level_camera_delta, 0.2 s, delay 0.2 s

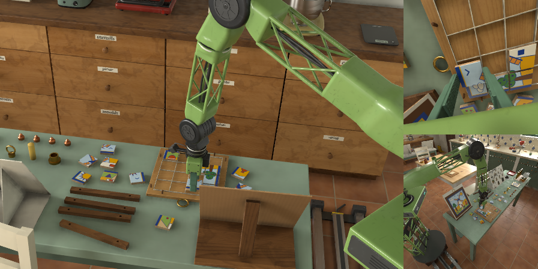R 35 1224 1382, 0 100 0, 13 0 99, 49. Base. Camera 1262, 3 59 81, 100 -5 0

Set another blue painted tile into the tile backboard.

R500507501500500500494 B500500500
